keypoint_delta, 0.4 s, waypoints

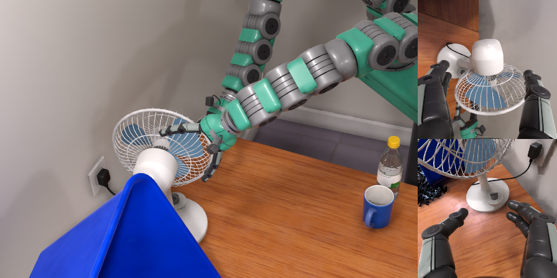R -113 1326 1450, -51 54 -67, -73 14 67, 69, tips 0 -43 146, 12 42 147, -12 42 147. L -139 1131 1219, -73 67 11, -63 -73 28, 126, tips 0 75 146, 12 -74 147, -12 -74 147. Camera 1481, -5 67 75, 100 8 0

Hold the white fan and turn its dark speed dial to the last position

R511489516505499496498501501t500500500i500500500m500500500 L526475491502502501504500500t500500500i500499500m500500500
